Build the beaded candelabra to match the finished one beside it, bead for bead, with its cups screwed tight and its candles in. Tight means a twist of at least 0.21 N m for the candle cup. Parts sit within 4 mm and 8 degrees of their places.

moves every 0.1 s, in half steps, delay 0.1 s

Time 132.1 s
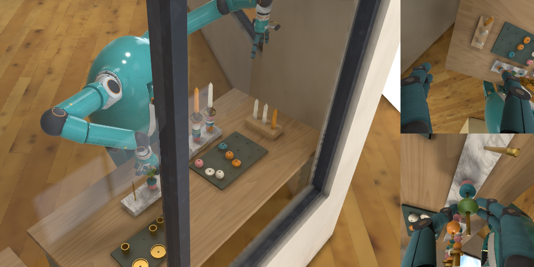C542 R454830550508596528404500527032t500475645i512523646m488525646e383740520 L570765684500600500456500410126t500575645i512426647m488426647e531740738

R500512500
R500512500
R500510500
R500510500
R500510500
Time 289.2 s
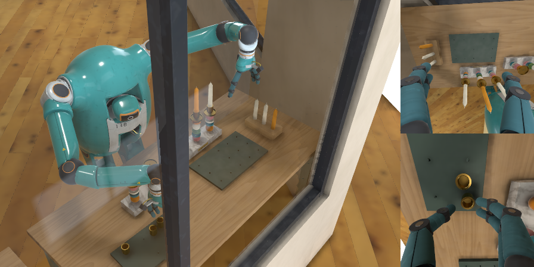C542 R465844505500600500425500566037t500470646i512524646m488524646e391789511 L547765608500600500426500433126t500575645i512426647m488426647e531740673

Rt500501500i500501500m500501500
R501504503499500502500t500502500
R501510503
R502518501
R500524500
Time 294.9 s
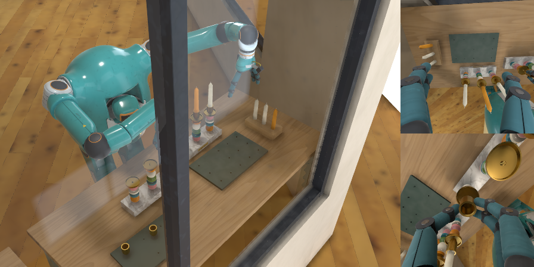C542 R470814569500600500400500499020t500480645i512520646m488515646e415765519 L547765608500600500426500433126t500575645i512426647m488426647e531740673

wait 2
R500502500
R500504500
R499504502
R499504502
R499504502
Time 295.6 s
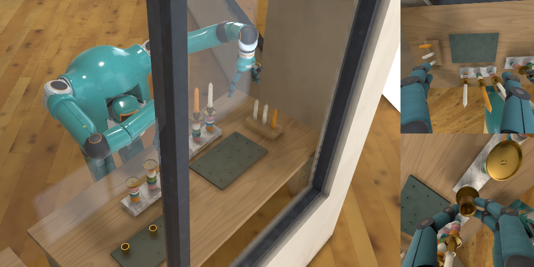C542 R470815569500600500400500499020t500480645i512520646m488515646e415766519 L547765608500600500426500433126t500575645i512426647m488426647e531740673

R499504502
R499504502
R500504500
R500504500
R500504500
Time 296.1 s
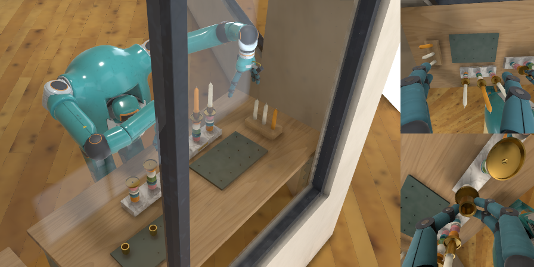C542 R470816569500600500400500499020t500480645i512520646m488515646e415766519 L547765608500600500426500433126t500575645i512426647m488426647e531740673

R500504500
R500504500
R500504500
R500504500
R500504500
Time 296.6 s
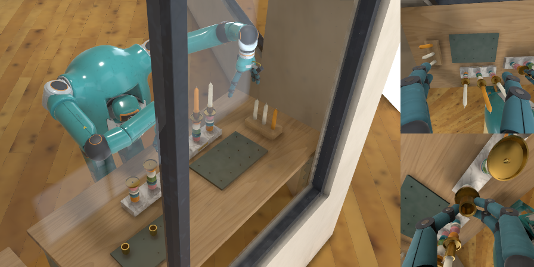C542 R470817569500600500400500499020t500480645i512520646m488515646e415767519 L547765608500600500426500433126t500575645i512426647m488426647e531740673

hold
R500504500
hold
hold
hold
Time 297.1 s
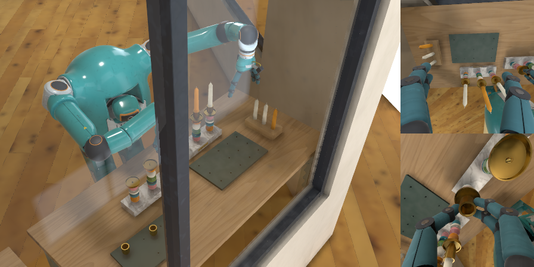C542 R470818569500600500400500499021t500480645i512520646m488515646e415768519 L547765608500600500426500433126t500575645i512426647m488426647e531740673

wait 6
R498500499
R498502499
R500504500
R500504500
hold
hold
hold
hold
hold
R500502500500518500500
R500502500500552500500
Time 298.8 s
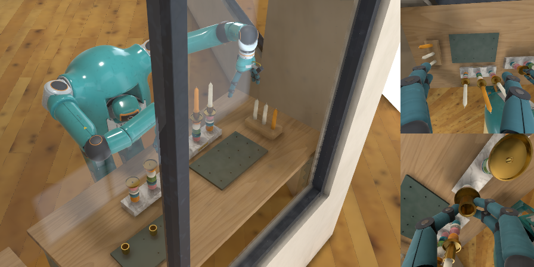C542 R470818569500600500400500501020t500480645i512520646m488515646e415768519 L547765608500600500426500433126t500575645i512426647m488426647e531740673

R501502498500574500500
R501502498500582500500
R501502498500582500500
R501500498500582500500
R501502498500582500500
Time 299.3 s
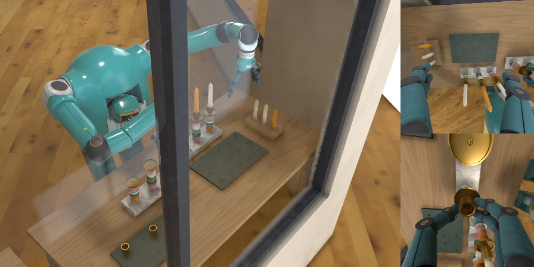C542 R470818569500600500425500566020t500480645i512519646m488514646e415769519 L547765608500600500426500433126t500575645i512426647m488426647e531740673

R499502497500580500500
R499500497500582500500
R498500499500582500500
R498502499500582500500
R498502499500580500500
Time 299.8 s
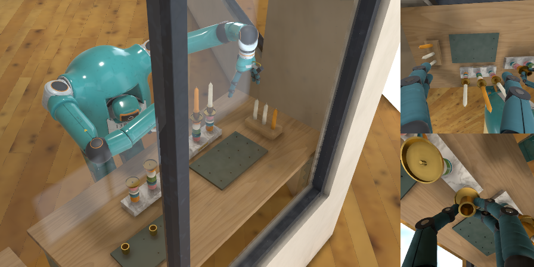C542 R470818569500600500492500600020t500480645i512519646m488514646e415771519 L547765608500600500426500433126t500575645i512426647m488426647e531740673

R496500498500582500500
R496500498500582500500
R496502498500582500500
R496502500500580500500
R497500501500580500500
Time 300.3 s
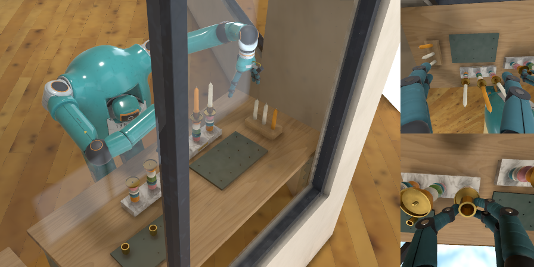C542 R470819568500600500564500576020t500480645i512520646m488515646e415773520 L547765608500600500426500433126t500575645i512426647m488426647e531740673

R497500501500582500500
R497502501500582500500
R496502503500582500500
R496500503501582498500
R496500503501582498500
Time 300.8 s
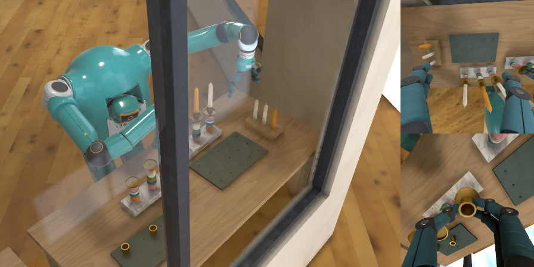C542 R469819568500600499600500509020t500480645i512520646m488515646e415776520 L547765608500600500426500433126t500575645i512426647m488426647e531740673

R496502503500580500500
R498500504500580500500
R498500504500582500500
R498502504500582500500
R498500504500580500500
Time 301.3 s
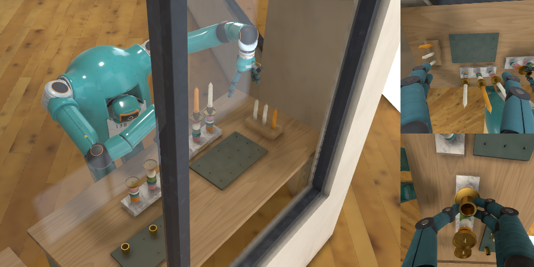C542 R469819568500600499577499437020t500480645i512520646m488515646e414779521 L547765608500600500426500433126t500575645i512426647m488426647e531740673

R498500504501582498500
R500502504501582498500
R501502503500582500500
R501500503500582500500
R501500503500582500500
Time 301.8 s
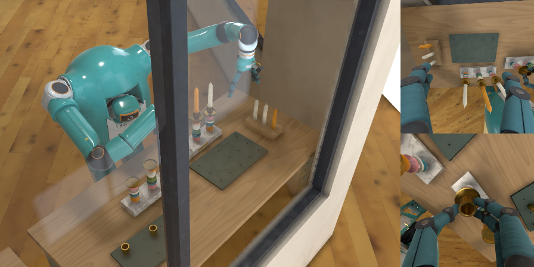C542 R469819569500600499511499401020t500480645i512520646m488515646e415783522 L547765608500600500426500433126t500575645i512426647m488426647e531740673

R501502503500564500500
R502502501500530500500
R500500500
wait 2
R500502500t500504499i500496499m500497499
Rt500501500i500499500m500499500
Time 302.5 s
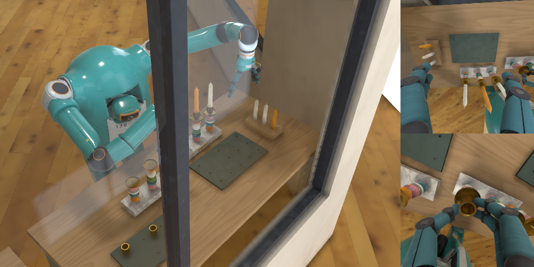C542 R469819569500600499475499403021t500479645i512520646m488515646e415785523 L547765608500600500426500433126t500575645i512426647m488426647e531740673

Rt500498500i500502500m500502500
Rt500497500i500503500m500503500
Rt500496500i500504500m500504500
Rt500496500i500504500m500504500
Rt500498500i500502500m500506500
Rt500499500m500506500
hold
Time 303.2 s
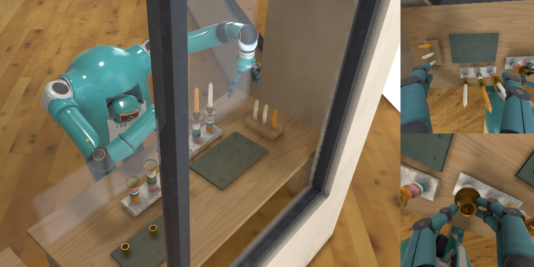C542 R469819569500600499475499403031t500475645i512525646m488520646e415785523 L547765608500600500426500433126t500575645i512426647m488426647e531740673

Rt500499500
R503500499
R504500497m500501500e500488496
R505500498500478500500e497458483
R503500499500438500500e497422474
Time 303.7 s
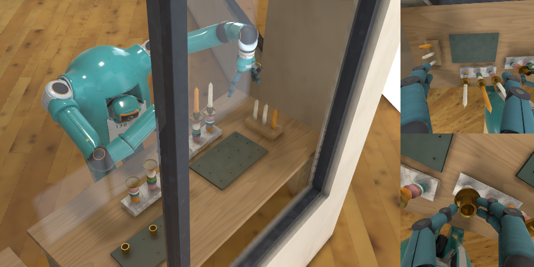C542 R469819569500600499475499403034t500474645i512525646m488524646e415784523 L547765608500600500426500433126t500575645i512426647m488426647e531740673

R501500498500410500500e496430480
R500500500502404501500
R500500500502402501500
R500500500500402500500
R500500500500402500500
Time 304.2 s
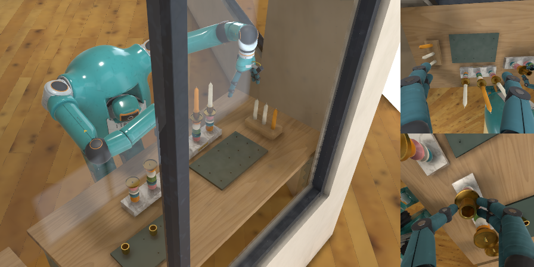C542 R469819569500600500550500413034t500474645i512525646m488525646e415772519 L547765608500600500426500433126t500575645i512426647m488426647e531740673

R500500500500402500500
R500500500500402500500
R500500500500400500500
R500500500499402502500
R500500500499402502500
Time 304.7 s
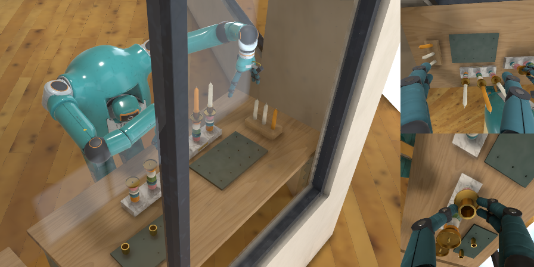C542 R469819569501600500599499488034t500474645i512525646m488525646e414770519 L547765608500600500426500433126t500575645i512426647m488426647e531740673

R500500500500402500500e499488497
R500500500500402500500
R500500500500402500500
R500500500500402500500
R500500500500402500500
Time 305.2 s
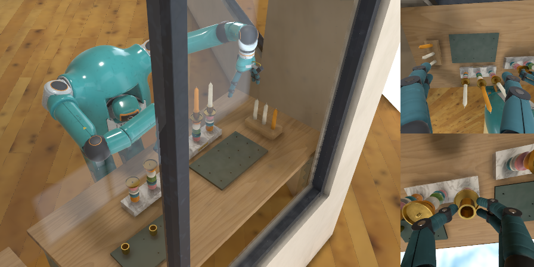C542 R469819569501600500568500573034t500474645i512525646m488525646e415768519 L547765608500600500426500433126t500575645i512426647m488426647e531740673

R500500500499402502500
R500500500499402502500
R500500500500402500500
R500500500500402500500
R500500500500402500500
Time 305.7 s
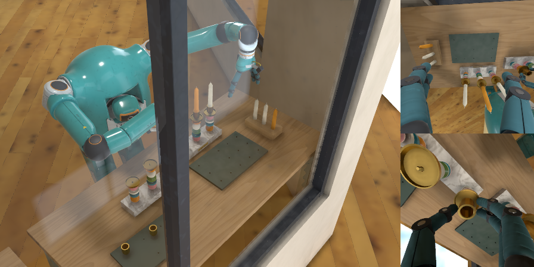C542 R469819569500600500482500598034t500474645i512525646m488525646e414767518 L547765608500600500426500433126t500575645i512426647m488426647e531740673

R502500501500400500500
R501500498500400500500
R500500500500402500500
R500500500500402500500
R500500500500402500500e500488500
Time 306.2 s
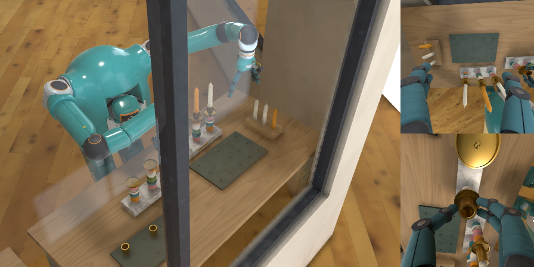C542 R470819569500600500410500544034t500474645i512525646m488525646e414766518 L547765608500600500426500433126t500575645i512426647m488426647e531740673

R500500500500402500500
R500500500500424500500
R499500502500464500500
R500500500
R500500500
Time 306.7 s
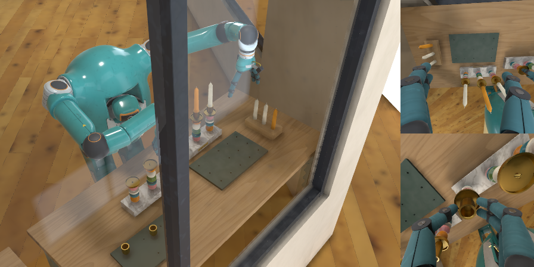C542 R470819569500600500403500474034t500474645i512525646m488525646e414765518 L547765608500600500426500433126t500575645i512426647m488426647e531740673

hold
Rt500505500i500495500m500496500
hold
Rm500496500
Ri500495500m500496500
Rt500499500i500495500m500496500
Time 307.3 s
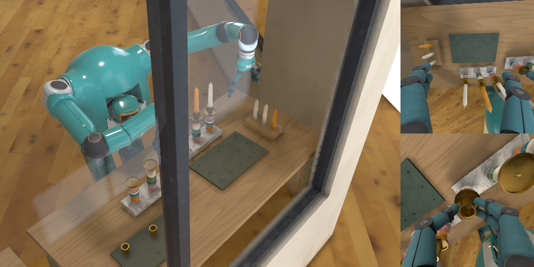C542 R470819569500600500403500474026t500478645i512520647m488521646e414765518 L547765608500600500426500433126t500575645i512426647m488426647e531740673

Rm500496500
Ri500501500m500496500
R500500500t500502500i500499500m500500499
Rt500505499i500496499m500498500
Rt500508498i500494498m500497499
Rt500504499i500496499m500498500
Rt500504499m500497499
Rt500505499i500495499m500496499
R500500500500518500500t500506498
R500502500500550500500i500494498m500495498
R500502500500574500500t500507498
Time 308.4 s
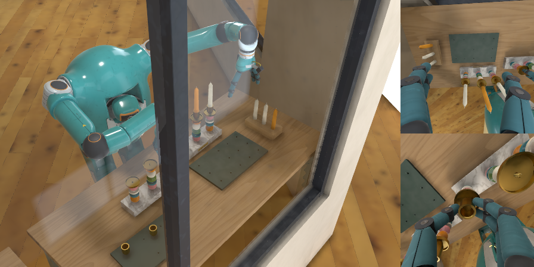C542 R469819569500600500402500479023t500478646i512518647m488518646e414765518 L547765608500600500426500433126t500575645i512426647m488426647e531740673

R500502500500582500500
R500502500500582500500
R500502500500582500500
R500502500500582500500
R500502500500582500500m500496499
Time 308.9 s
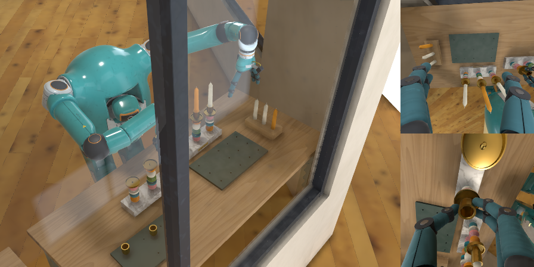C542 R469819569500600500414500551022t500478645i512518647m488518646e414766518 L547765608500600500426500433126t500575645i512426647m488426647e531740673

R498502499500582500500t500508498m500495499
R498500499500582500500t500509497i500493498
R500500500500582500500m500494498
R500502500500582500500
R498502499500584500500t500506498i500495499m500496499
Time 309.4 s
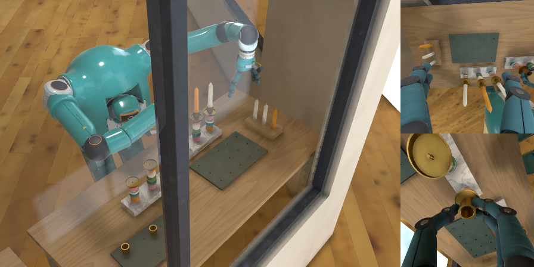C542 R469819569500600500475501597022t500478645i512517646m488518646e414767519 L547765608500600500426500433126t500575645i512426647m488426647e531740673

R498500499500582500500
R500502500500580500500t500507498m500495499
R500502500500582500500t500508498i500493498m500494498
R498500499500584500500t500509497
R500500500500582500500
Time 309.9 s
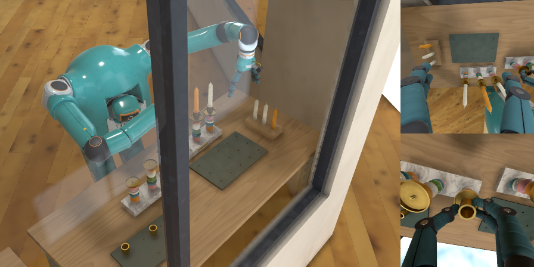C542 R469819569500600499550500586022t500479645i512518647m488518646e415769519 L547765608500600500426500433126t500575645i512426647m488426647e531740673

R500502500500582500500i500492498m500493498
R500502500501582498500
R500500500501582498500
R500500500500582500500
R500502500500582500500
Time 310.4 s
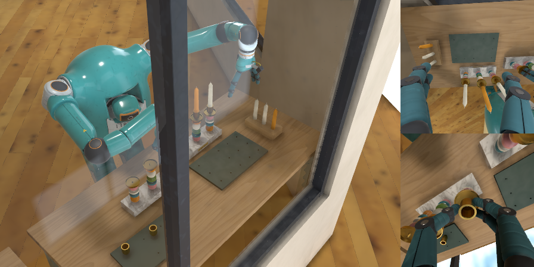C542 R469819569501600500597500525022t500479645i512518647m488518646e414771519 L547765608500600500426500433126t500575645i512426647m488426647e531740673

R500502500500582500500
R500502500500582500500
R500500500500582500500
R500502500500584500500
R500502500500582500500
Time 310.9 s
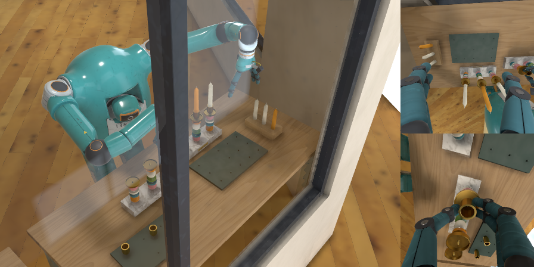C542 R469819569500600500586500450022t500479645i512518647m488518646e415774520 L547765608500600500426500433126t500575645i512426647m488426647e531740673

R500500500500582500500
R500502500500582500500
R500502500500582500500
R500500500500584500500
R500502500500582500500
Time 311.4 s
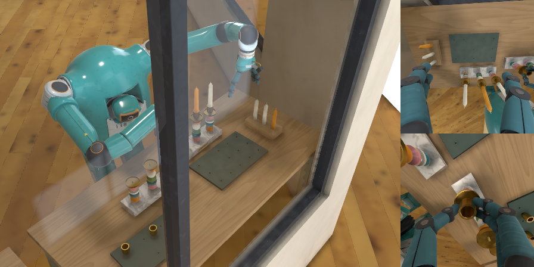C542 R469819569500600500526500403022t500479645i512517647m488518646e415777520 L547765608500600500426500433126t500575645i512426647m488426647e531740673

R500502500500582500500
R500500500500564500500
R500500500500530500500
hold
hold
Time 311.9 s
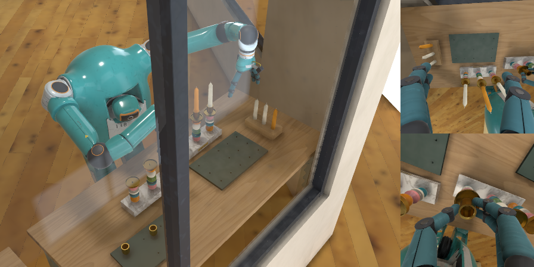C542 R470819569500600500466500406022t500479645i512517647m488518646e415779521 L547765608500600500426500433126t500575645i512426647m488426647e531740673

Rt500506498i500494498m500495498
Rt500502499i500498499m500498499
Rt500499500i500501500m500501500
Rt500498500i500502500m500502500
Rt500497500i500503500m500504500
Rt500496500i500504500m500505500
Ri500504500m500504500
Rt500499500i500505500m500503500
Rm500502500
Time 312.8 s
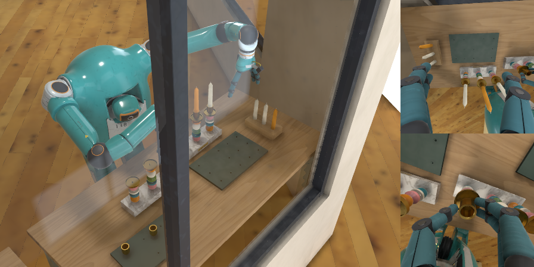C542 R470819569500600500466500406032t500474645i512522647m488523646e415779521 L547765608500600500426500433126t500575645i512426647m488426647e531740673

R497500501e498492495
R497500501500492500500e497478492
R500498500500458500500e498448486
R500498500500422500500e497448487
R500500500500406500500
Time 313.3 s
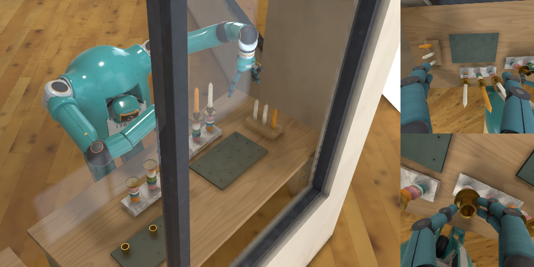C542 R469819569500600499480499402034t500474645i512525647m488525646e415773520 L547765608500600500426500433126t500575645i512426647m488426647e531740673

R500500500500402500500
R500502500502402501500
R500500500502402501500
R500498500500402500500
R500498500498402499500
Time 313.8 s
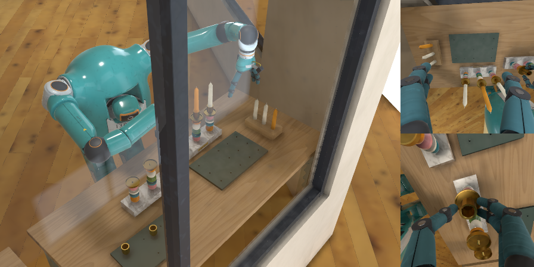C542 R469819569500600500565500424034t500474645i512526647m488525646e414770519 L547765608500600500426500433126t500575645i512426647m488426647e531740673

R500500500500402500500
R500500500500402500500
R501500498500402500500
R501500498500402500500e501488498
R500500500499402502500
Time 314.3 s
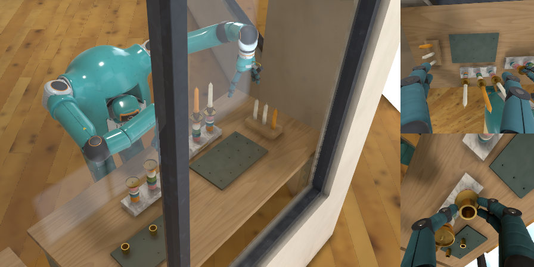C542 R469819569501600500600499508034t500474645i512526647m488525646e414768518 L547765608500600500426500433126t500575645i512426647m488426647e531740673

R499500502499402502500
R499500502500402500500
R500500500500400500500
R501500498500402500500
R501500498500402500500
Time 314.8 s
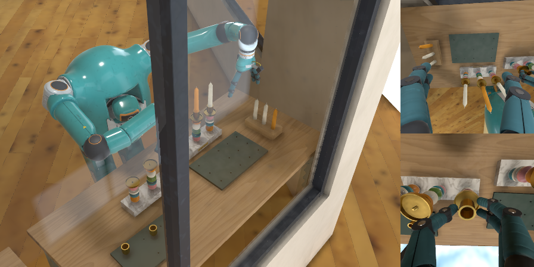C542 R469819569500600500553500585034t500474645i512526647m488525646e415766518 L547765608500600500426500433126t500575645i512426647m488426647e531740673

R500500500500402500500
R499500502500402500500
R500500500500402500500
R500500500499402502500
R500502500499402502500e500490500
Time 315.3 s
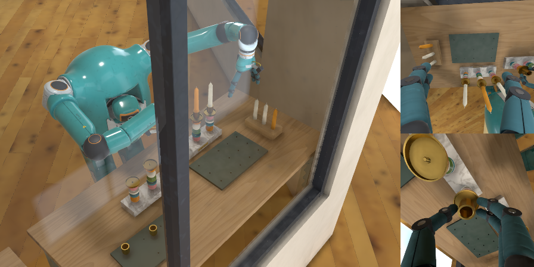C542 R469819569500600500464500593034t500474645i512526647m488525646e414766518 L547765608500600500426500433126t500575645i512426647m488426647e531740673

R500502500500400500500
R500500500500400500500
R500500500500402500500
R500500500500402500500
R500498500500410500500
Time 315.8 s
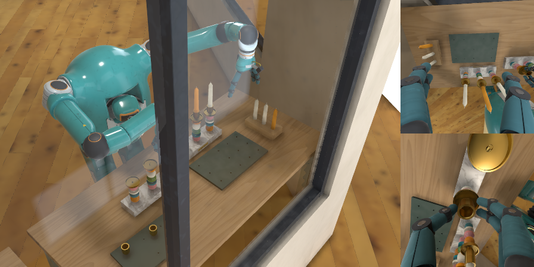C542 R469819569500600500403500526034t500474645i512526647m488525646e414764518 L547765608500600500426500433126t500575645i512426647m488426647e531740673

R500498500500442500500
R500500500
hold
R500500500500500500500
hold
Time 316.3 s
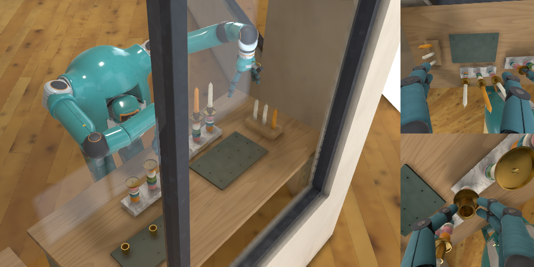C542 R469819569500600500402500482034t500474645i512526647m488525646e414764518 L547765608500600500426500433126t500575645i512426647m488426647e531740673

Rt500504500i500495499m500496500
Rt500505500i500494499
Ri500494500m500496500
Rt500499500i500495500m500496500
Ri500496500m500496500
Ri500495500m500496500
Ri500498500m500496500
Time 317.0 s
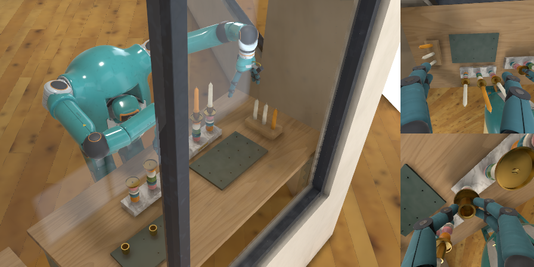C542 R469819569500600500402500482026t500475646i512518647m488519646e414764518 L547765608500600500426500433126t500575645i512426647m488426647e531740673

Ri500501500m500496500
Ri500501500m500495500
Rt500502500i500498500m500499500
Rt500505499i500495499m500497499
Rm500498499
Rm500497499
R500500500500506500500t500505498i500495498m500496498
R500502500500534500500
R500502500500564500500t500506498i500494498m500495498
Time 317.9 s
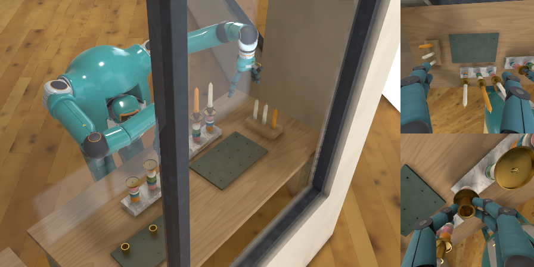C542 R469819569500600500401500484023t500476645i512517647m488516647e414764518 L547765608500600500426500433126t500575645i512426647m488426647e531740673

R500502500500578500500
R500502500500582500500
R500502500500582500500
R501502498500580500500
R499502497500580500500
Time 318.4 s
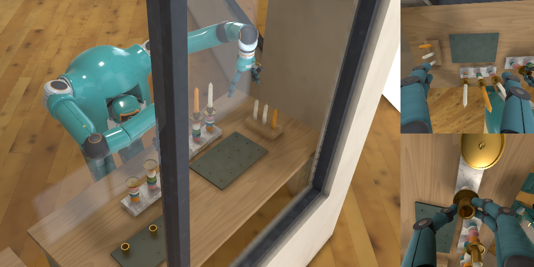C542 R469819569500600500414500551022t500477645i512516646m488515646e414766518 L547765608500600500426500433126t500575645i512426647m488426647e531740673

R499502497500582500500t500507499m500495499
R499502497500580500500t500508498i500494498m500494498
R498502499500580500500m500493498
R498502499500580500500i500493498
R498502499500582500500
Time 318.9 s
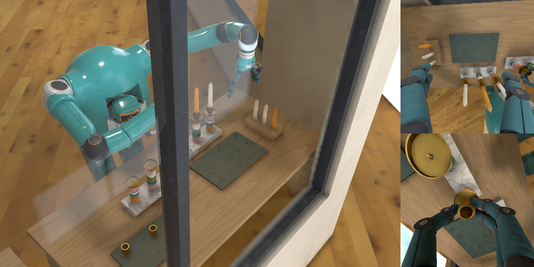C542 R469820569500600500473500596021t500477645i512516646m488516646e414767518 L547765608500600500426500433126t500575645i512426647m488426647e531740673

R498502499500582500500
R496500498500580500500
R496502498499580502500
R496502498499580502500
R496502498500580500500
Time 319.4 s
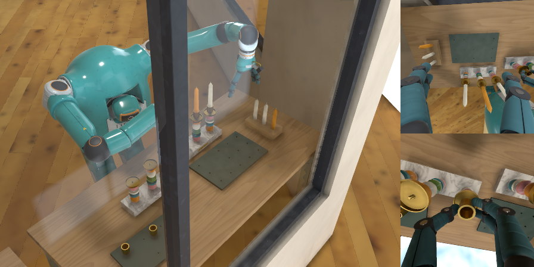C542 R469820569500600500548500588021t500478645i512516646m488516647e414769519 L547765608500600500426500433126t500575645i512426647m488426647e531740673

R496502498500580500500
R496502498500582500500
R496502500500582500500
R496502500500582500500
R496502500501580503500
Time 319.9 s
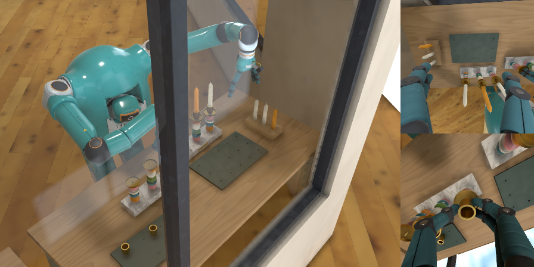C542 R469819569501600500596499529021t500478645i512516647m488516647e414771519 L547765608500600500426500433126t500575645i512426647m488426647e531740673

R496502500501580503500
R496502500500580500500
R496502500500582500500
R495502502500580500500
R495502502500580500500
